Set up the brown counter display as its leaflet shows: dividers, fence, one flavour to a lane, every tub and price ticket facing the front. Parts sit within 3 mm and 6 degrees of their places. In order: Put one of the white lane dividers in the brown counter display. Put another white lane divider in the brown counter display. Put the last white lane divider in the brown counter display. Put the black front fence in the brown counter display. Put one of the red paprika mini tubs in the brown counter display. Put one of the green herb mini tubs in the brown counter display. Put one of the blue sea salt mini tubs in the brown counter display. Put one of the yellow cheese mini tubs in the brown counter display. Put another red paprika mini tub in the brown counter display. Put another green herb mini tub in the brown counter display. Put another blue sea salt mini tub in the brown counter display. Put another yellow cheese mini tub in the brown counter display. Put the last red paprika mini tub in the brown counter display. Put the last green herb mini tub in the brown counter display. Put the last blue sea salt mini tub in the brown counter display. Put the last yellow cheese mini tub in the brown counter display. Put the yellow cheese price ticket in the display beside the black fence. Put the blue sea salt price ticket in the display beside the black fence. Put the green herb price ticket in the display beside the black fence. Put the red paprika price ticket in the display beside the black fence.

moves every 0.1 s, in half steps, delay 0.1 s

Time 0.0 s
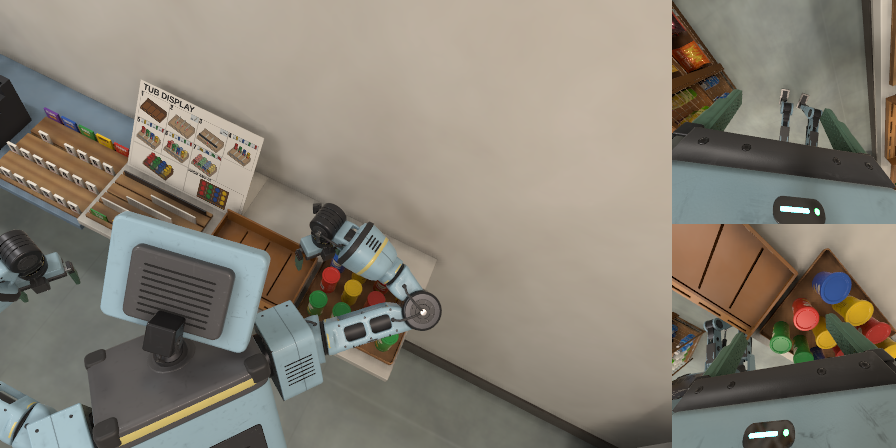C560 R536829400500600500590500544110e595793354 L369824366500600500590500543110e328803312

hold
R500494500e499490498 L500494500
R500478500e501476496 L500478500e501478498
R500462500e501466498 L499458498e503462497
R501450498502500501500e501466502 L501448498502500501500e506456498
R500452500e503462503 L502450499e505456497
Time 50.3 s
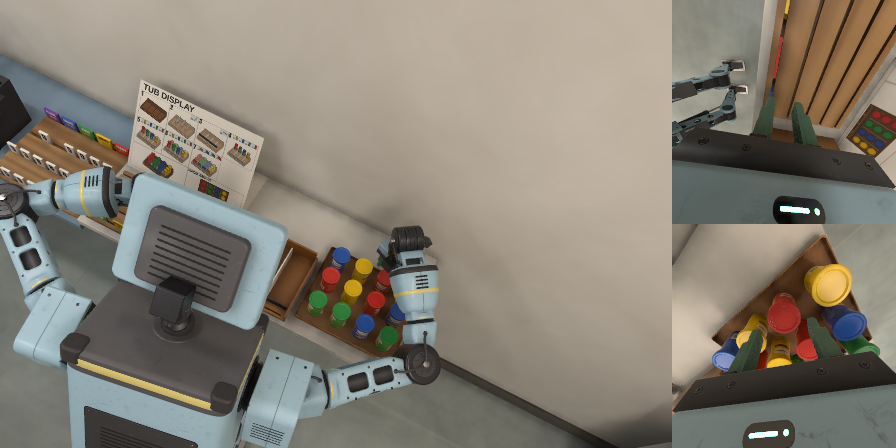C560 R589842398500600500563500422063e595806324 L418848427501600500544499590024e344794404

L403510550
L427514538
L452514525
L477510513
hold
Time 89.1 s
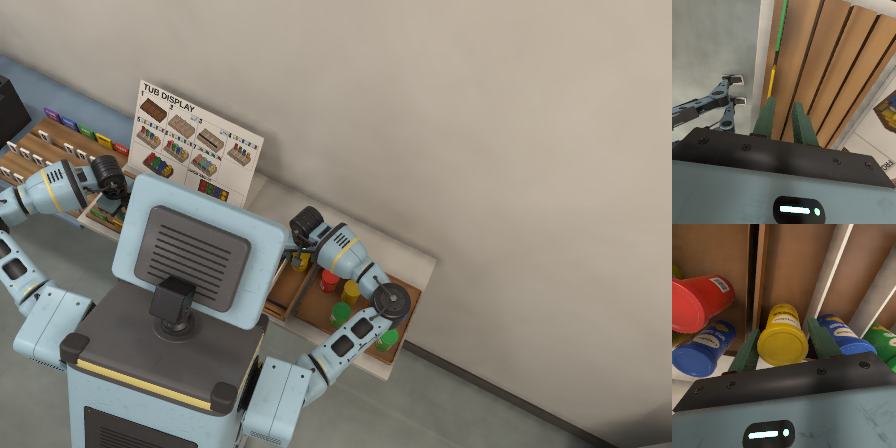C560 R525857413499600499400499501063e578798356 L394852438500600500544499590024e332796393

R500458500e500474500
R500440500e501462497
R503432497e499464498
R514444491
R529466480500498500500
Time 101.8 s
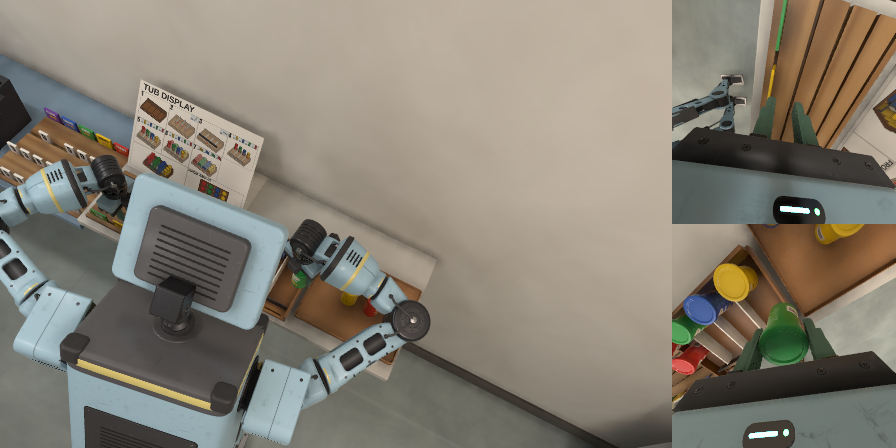C560 R521833391500600500572500430054e584791348 L394852438500600501544499590024e332796394

R396502565503458501500e416500590
R396506565501458502500e411498581
R400514564500460500500
R412520557502464499500
R432530545503472501500
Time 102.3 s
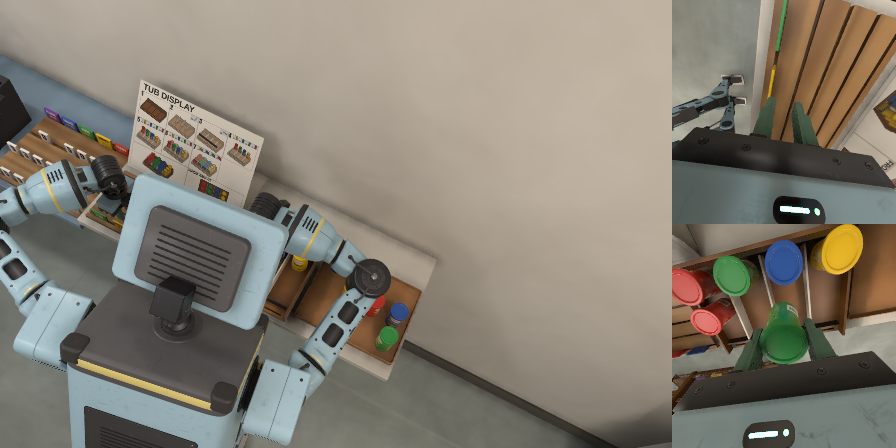C560 R491834409499600500594500466054e556790374 L394852438500600501544499590024e332796394

R458542529501482502500
R482552515501492502500
R496554506
R499544503
R500526500
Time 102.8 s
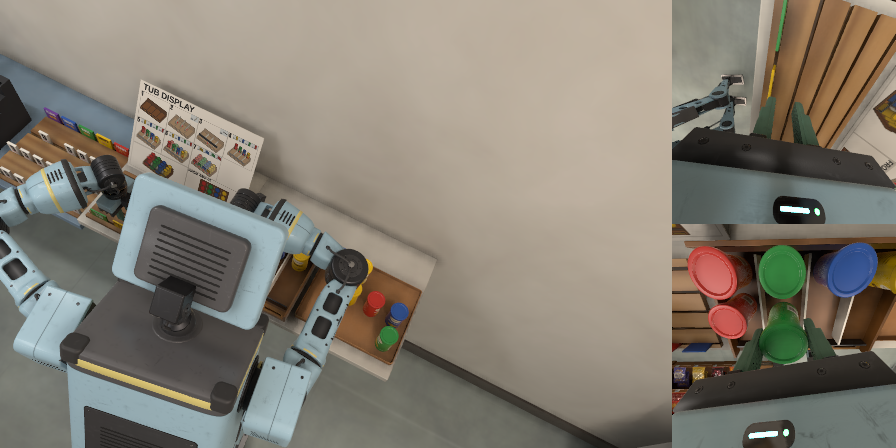C560 R483845415498600500597502477054e551796377 L394852438500600500544499590024e332796394

hold
hold
hold
hold
R501502504501506497500
R504504505501512497500
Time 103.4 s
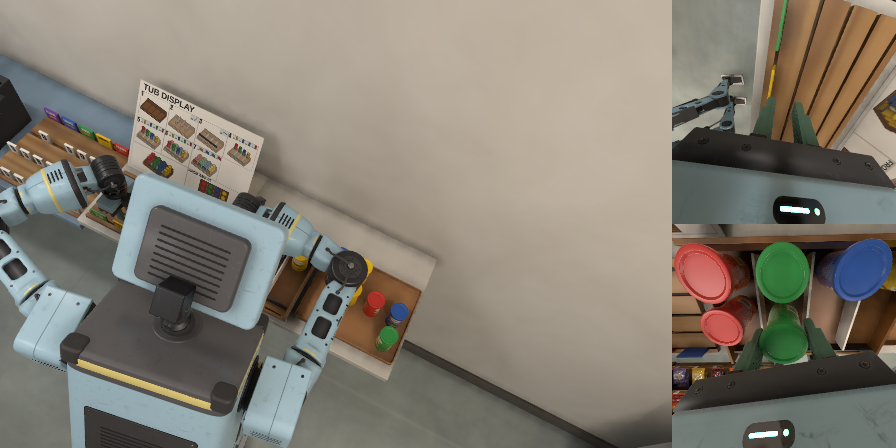C560 R483849415499600501597501475054e551798377 L394852438500600500544499590024e332796393

R501514504
R501524502
R501526502
R501522502
R501516502
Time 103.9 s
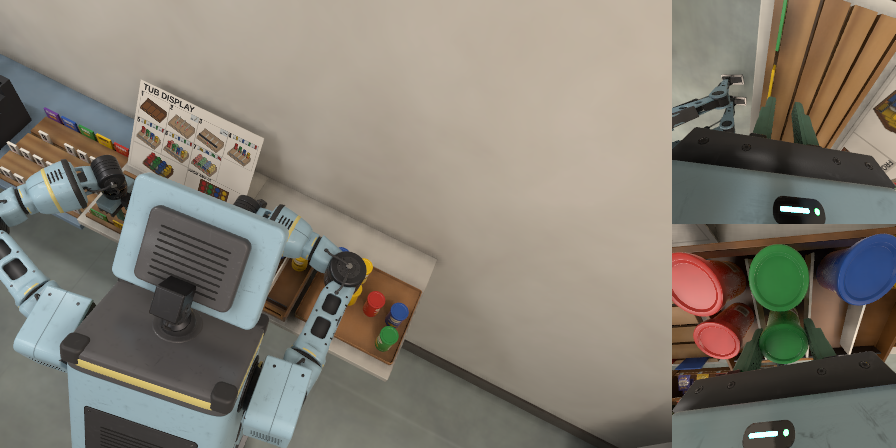C560 R483853416499600501596501472054e551800377 L394852438500600500544499590024e332796393

R501510502
R501506502
R501506502500502500514
R500504500500502500509
R500502500500500500500
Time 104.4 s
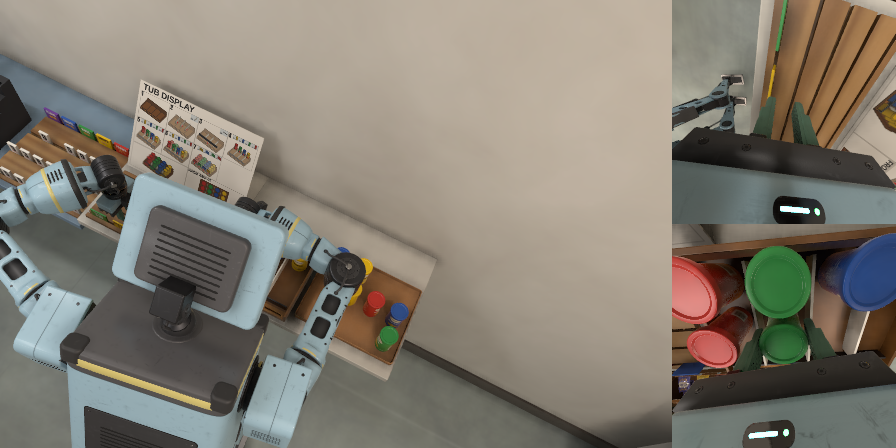C560 R483856416499600501596501471054e551801377 L394852438500600500544499590024e332796393

hold
hold
hold
R500496500
R500478500
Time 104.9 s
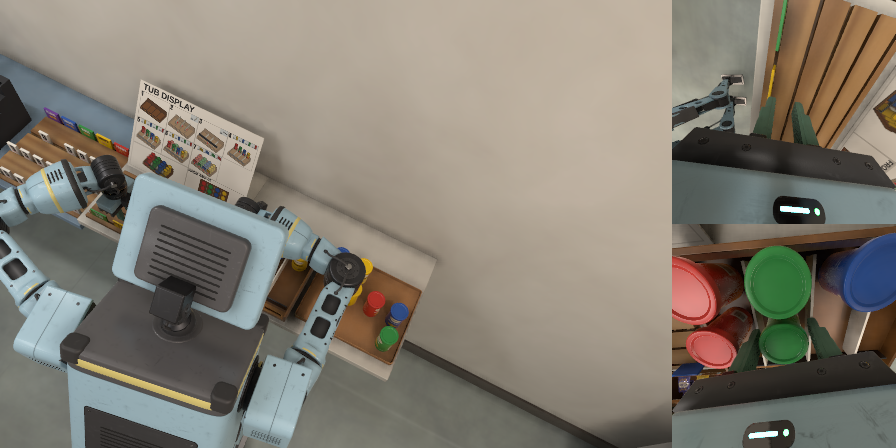C560 R483856416499600501596501471063e551801377 L394852438500600500544499590024e332796393

R500458500
R499442498
R504440499
R519454499500504500500
R542474499500510500500
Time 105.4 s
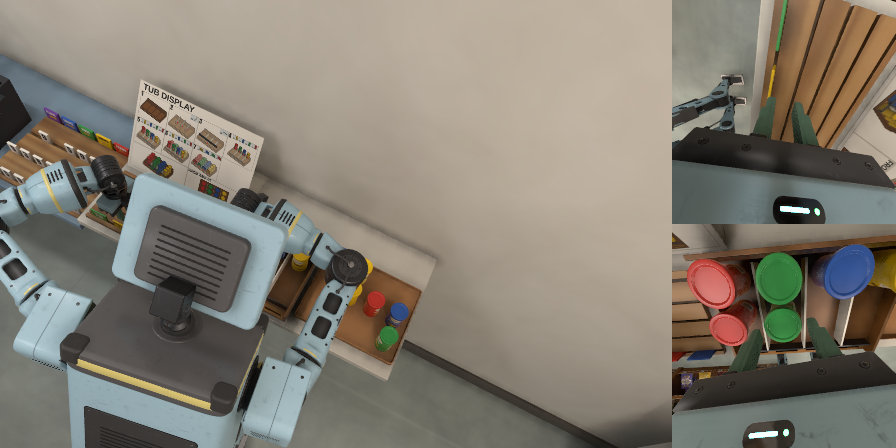C560 R484844416500600501596501471063e551796377 L394852438500600500544499590024e332796393

R576486497500520500500
R606492496500526500500
R618498496498530501500e577496445
R622500494498530501500
R622502494500530500500
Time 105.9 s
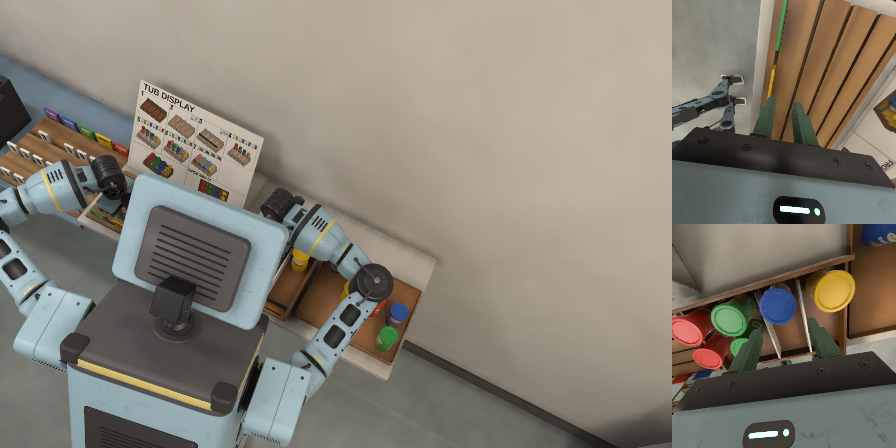C560 R512841415499600501586501449063e570794364 L394852438500600501544499590024e332796393

R622504494500530500500
R623504496498532501500
R621506497498532501500
R612510496499528498500
R599512497499524498500
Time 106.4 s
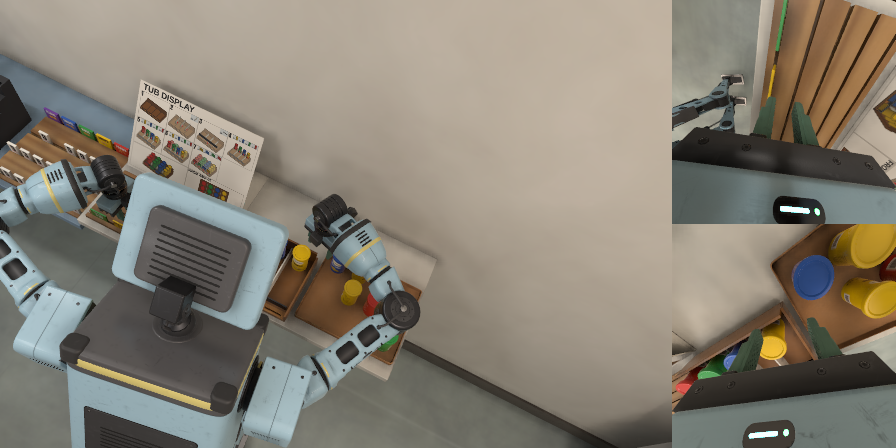C560 R544843415499600500568500427063e584796349 L394852438500600500544499590024e332796393

R574514498500518500500
R545516500500512500500
R522512500
R506506500
hold
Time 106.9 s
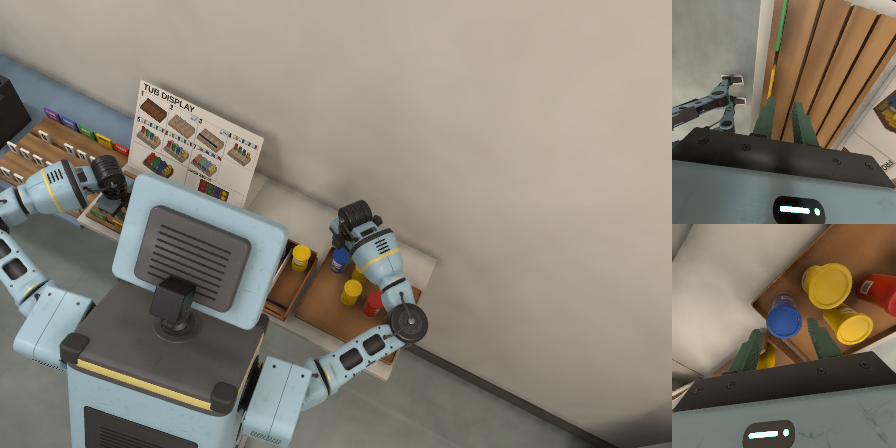C560 R555846414500600500561500421063e587798344 L394852438500600500544499590024e332796393

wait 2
R501510502
R503524501
R503544501e501510497
R502556499
R502554499
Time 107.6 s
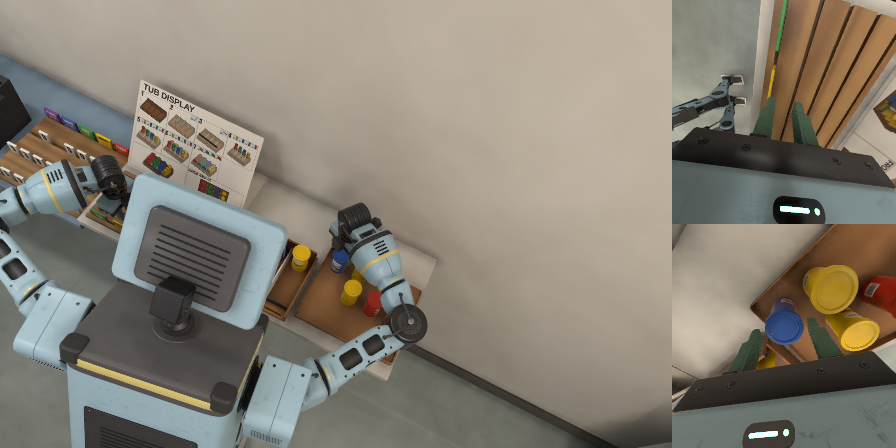C560 R556852415500600500561500421063e587800344 L394852438500600501544499590024e332796393

R500542500
R501524502
R498512501502500499484
R500504500
hold
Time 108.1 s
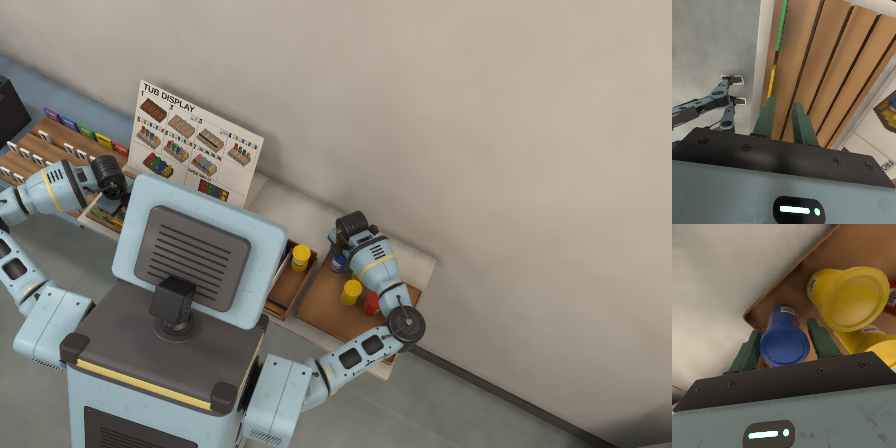C560 R556860415500600500561500421054e587803343 L394852438500600500544499590024e332796393

hold
R500498500
R500478500
R499452498500500500504
R495418498
R486392497
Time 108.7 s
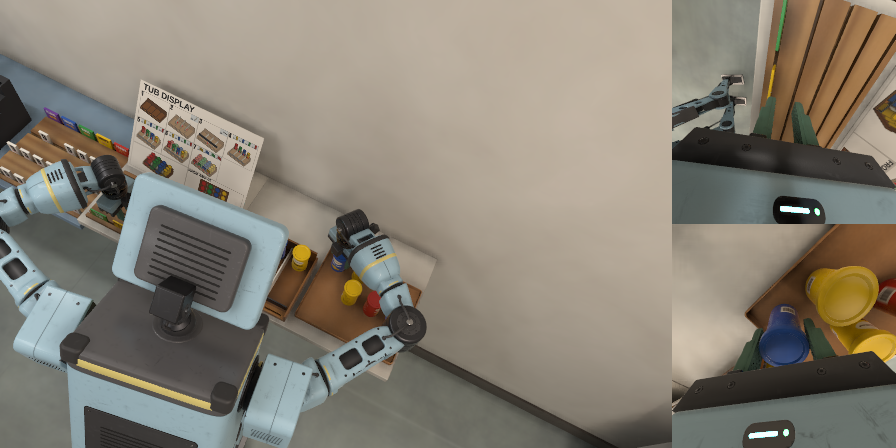C560 R556855414500600501561500421054e587801343 L394852438500600500544499590024e332796393

R468382495498496501500
R450392493498492501500
R426410490500490500500e477454530
R405434487500488500500e473450531
R389460484500484500500e467450536
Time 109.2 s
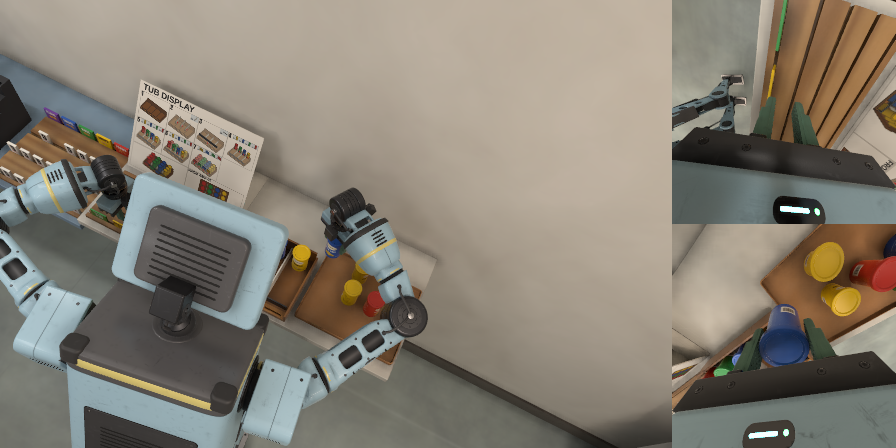C560 R542826412500600501565500424054e582786350 L394852438500600500544499590024e332796393

R381482485500484500500e461466543
R377494485500484500500
R378504484501484502500
R393516487501484502500
R413526490501488502500
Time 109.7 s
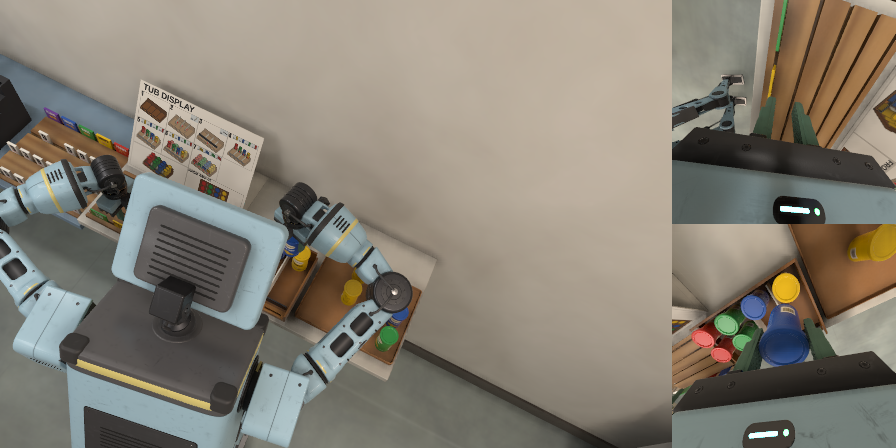C560 R514823408500600501575501434054e573781360 L394852438500600500544500590024e332796393

R447544495499494503500
R476560498500496500500
R494582500500498500500e500536506
R498592501e503540503
R501578502
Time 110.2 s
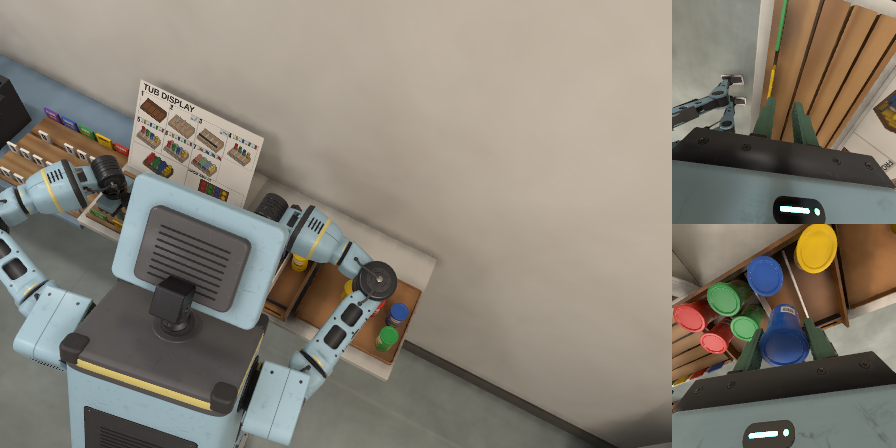C560 R500839406499600500579501439054e567790366 L394852438500600500544500590024e332796394

R501552502
R500528500
R500510500
hold
hold
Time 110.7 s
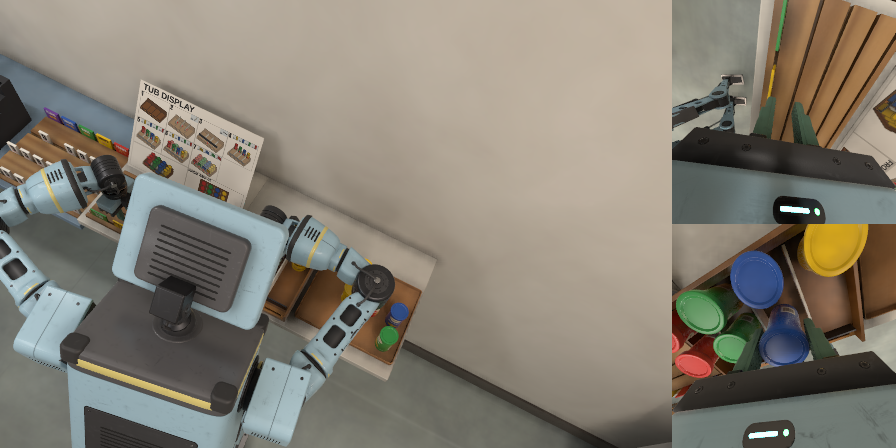C560 R500849407499600501579501439054e567794367 L394852438500600501544499590024e332796393

hold
R503504503502502499500
R504512505502506499500
R501522504502504499500
R501526502
R500526500
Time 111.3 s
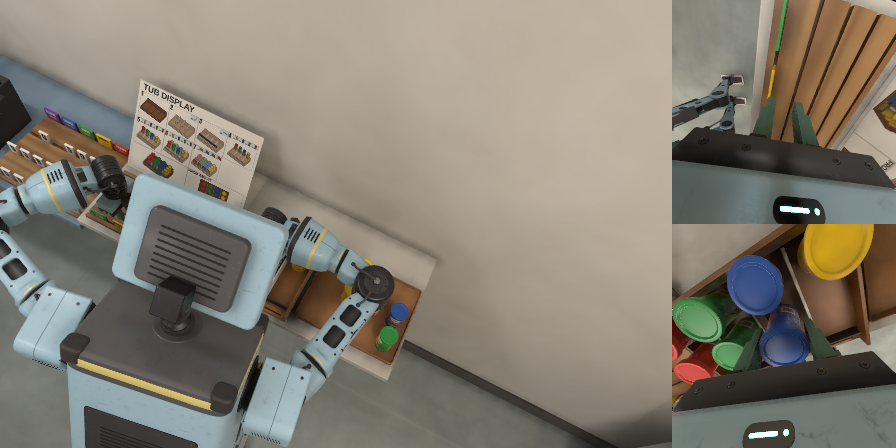C560 R501852407499600502578502437054e567795366 L394852438500600500544499590024e332796393

R500522500
R501514504
R501508504
R501508502
R501508502500500500515
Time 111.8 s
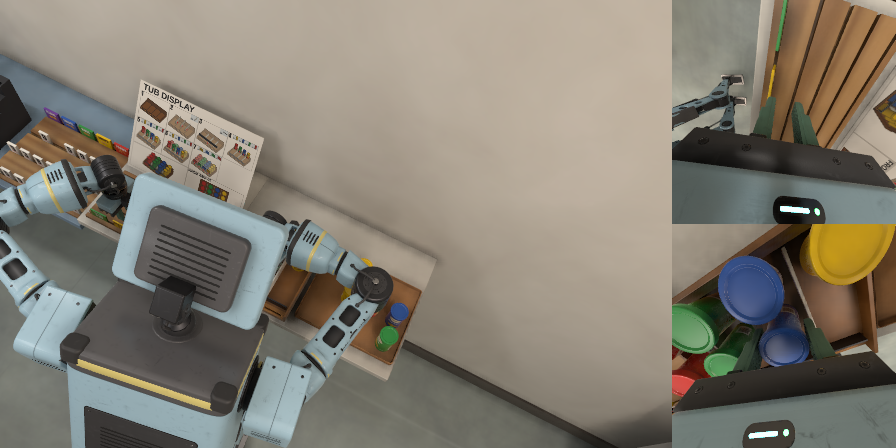C560 R501857408499600502578502437054e567798367 L394852438500600500544499590024e332796393

R500504500500500500509
hold
R500500500
R500496500
R500478500
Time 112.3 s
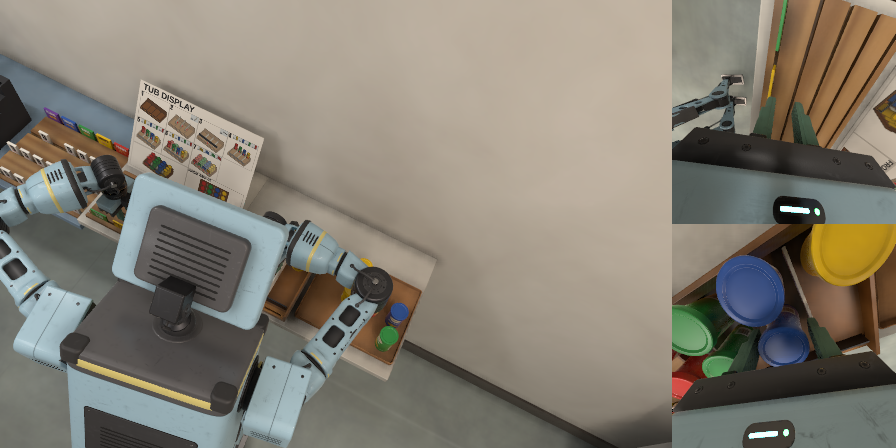C560 R501857408499600502578502437063e567798367 L394852438500600500544499590024e332796393

R500458500
R500440500
R501434497500502500500
R509446496500512500500
R519466493498528501500
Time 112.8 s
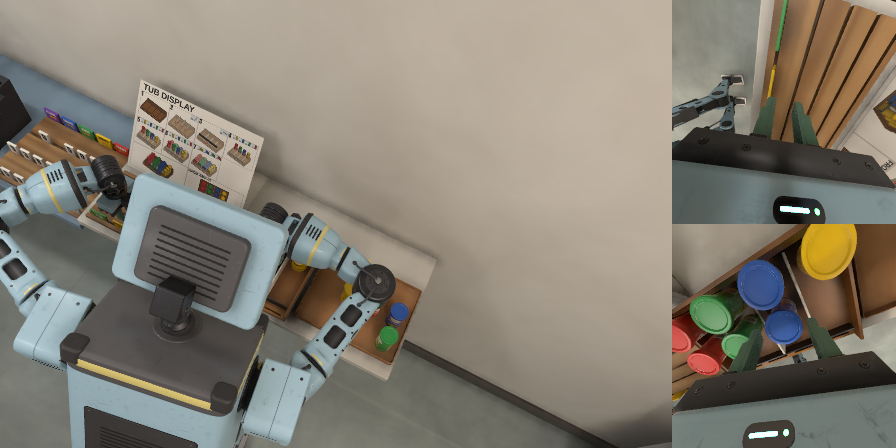C560 R502843408500600502576502434063e568791366 L394852438500600500544499590024e332796393

R532480490498552501500e524486478
R546488485500572500500e533486468
R555492481500584500500e537490462
R557494481501588502500e539494457
R557496481501588502500e536498459
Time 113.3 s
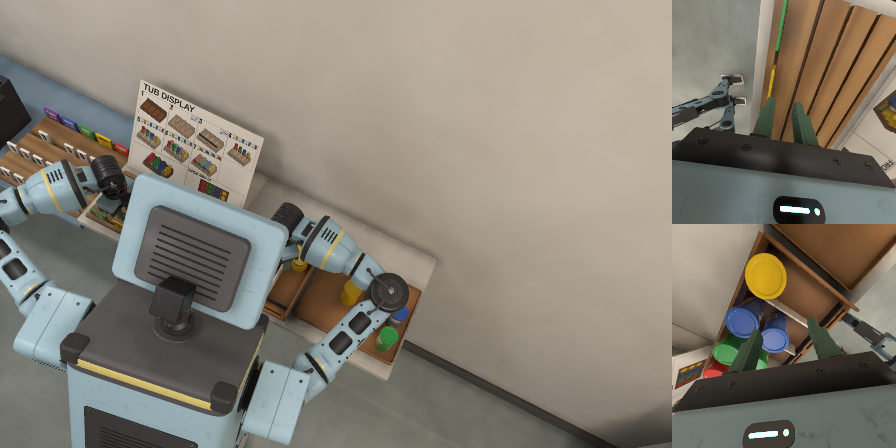C560 R514840404500600501520501402063e576789357 L394852438500600500544499590024e332796393

R555498481501588502500e535498457
R555500481498590501500e531496458
R556498483500590500500
R557500481501590502500
R557502481501588502500
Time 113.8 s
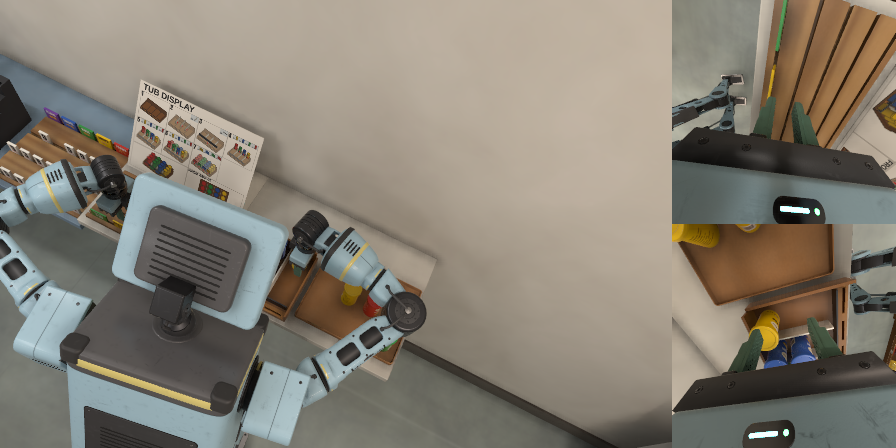C560 R527839400500600501447501415063e584788348 L394852438500600501544499590024e332796393

R557500481500588500500
R555500481500588500500
R556502483500590500500e523500453
R556504483500588500500e518498457
R557506481500590500500e517500455
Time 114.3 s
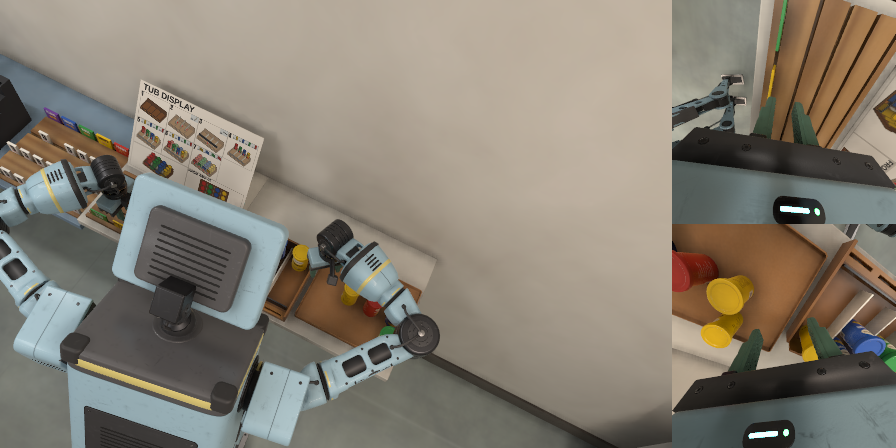C560 R544840394500600501401500489063e592789333 L394852438500600500544499590024e332796393

R557506481500590500500
R557510481500590500500
R556510483500588500500
R552516485500580500500
R544520486500572500500
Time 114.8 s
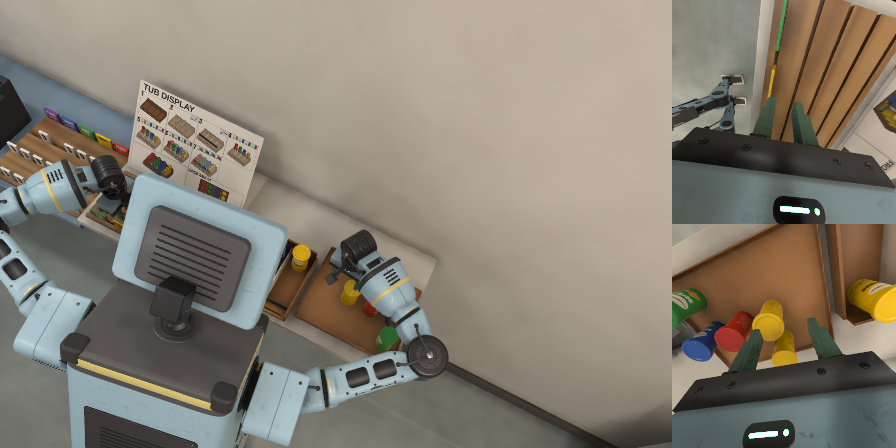C560 R558842390500600501420499560063e595791323 L394852438500600500544499590024e332796393

R532524488498552501500
R521524494498532501500
R508516499500514500500
R502506499
hold
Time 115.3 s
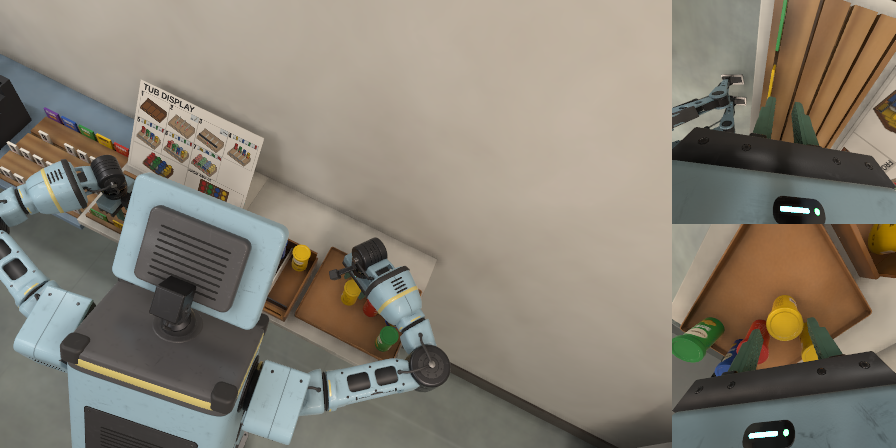C560 R564847388500600500445500584063e597793318 L394852438500600500544499590024e332796393

R500500500
hold
hold
R496510501e499494503
R493524503499502498500
R494538502
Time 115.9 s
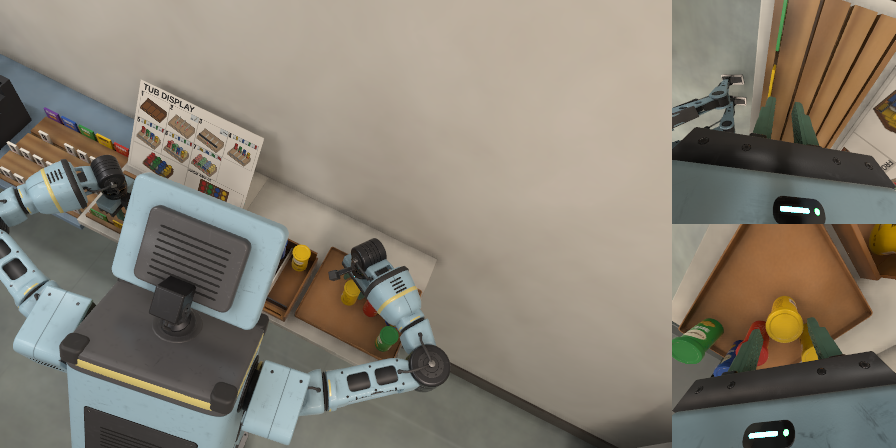C560 R564849388500600500445500584063e596793318 L394851438500600501544499590024e332795393

R498548501
R501544502
R503534501
R500520500
R500510500500500500484
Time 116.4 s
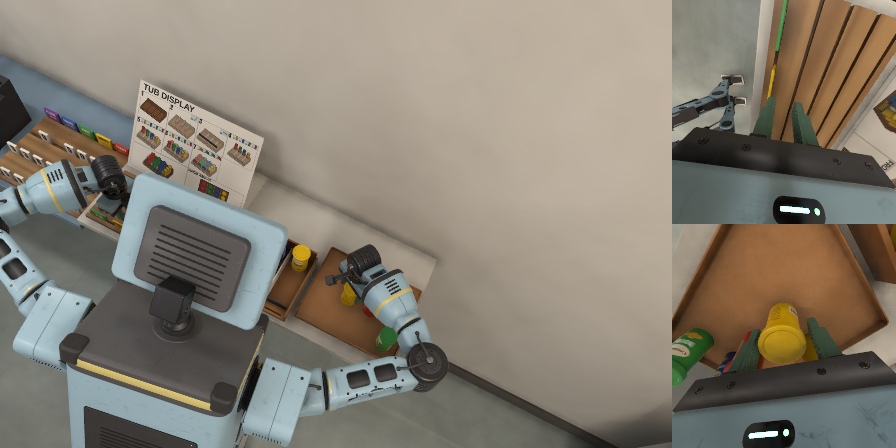C560 R563859388500600500445500584063e596796319 L394852438500600500544499590024e332796393

hold
hold
hold
R500496500
R500478500
R500454500
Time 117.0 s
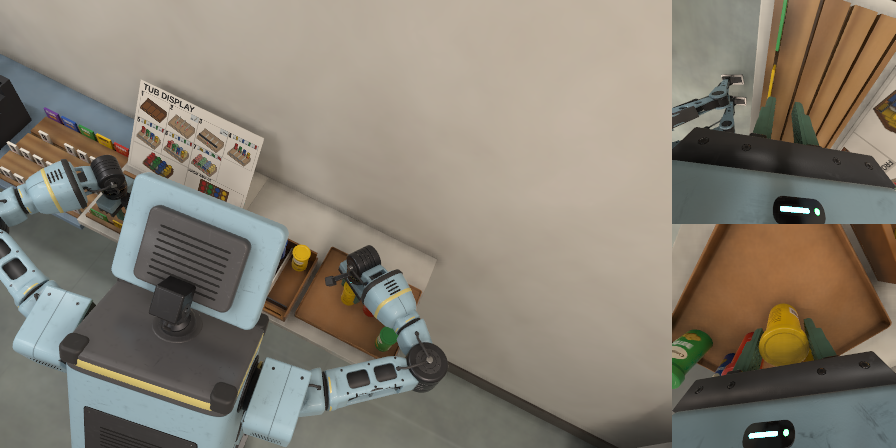C560 R563859388500600500445501584054e596796319 L394852438500600500544499590024e332796393

R497428499500494500500
R494414500500484500500
R486414503500464500500
R478424504500446500500e496468517
R471438507500428500500
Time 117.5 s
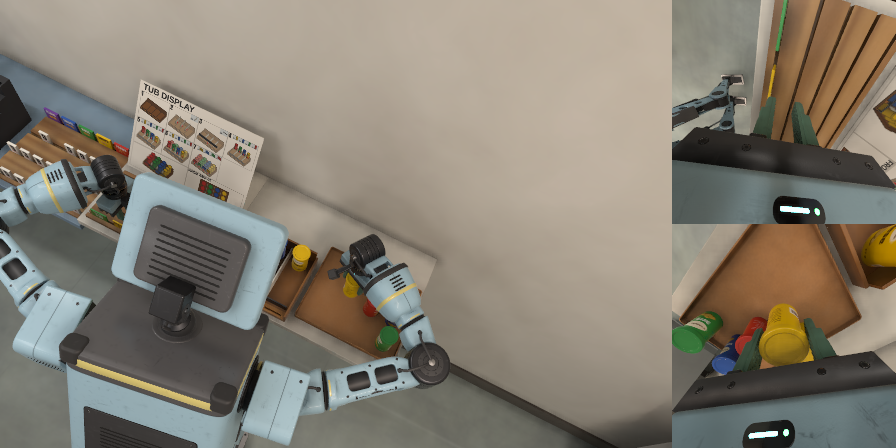C560 R561839389500600500430500572054e596789320 L394852438500600501544499590024e332796394

R468452506500418500500
R466462506499414503500
R465474509498410501500
R465482509500408500500e490488525
R464486507500410500500
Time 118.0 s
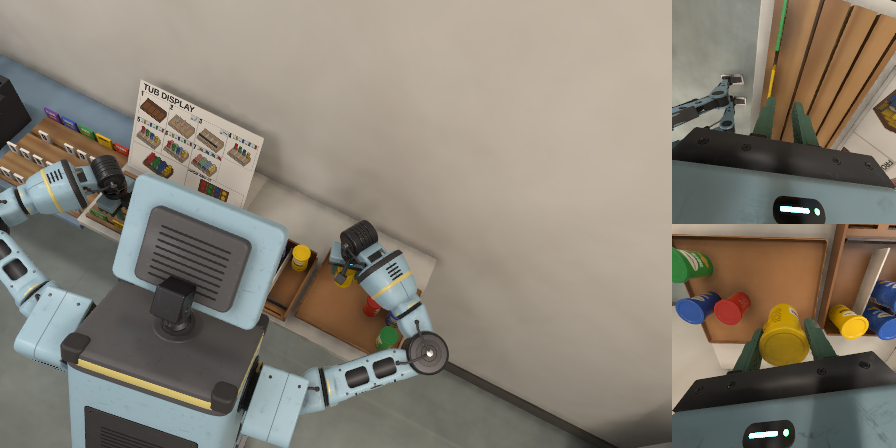C560 R554829391500600500401500511054e594787326 L394852438500600501544499590024e332796394

R464488507501410502500
R462494508499408503500
R465494509500406500500
R465496509500408500500e489494528
R464498507500408500500e488494524
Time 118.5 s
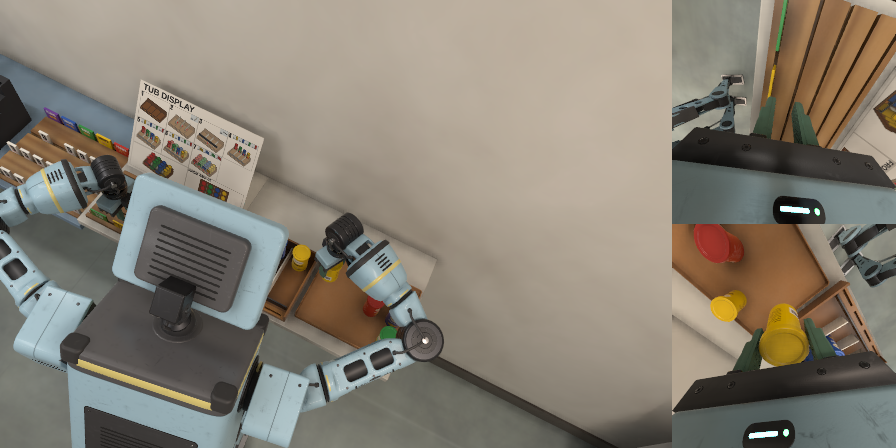C560 R543826393499600500433500426054e591785334 L394852438500600500544500590024e332796394

R464500507500408500500e488498526
R464500507500408500500
R465500509500408500500
R465498509500408500500
R464500507500408500500e484502530
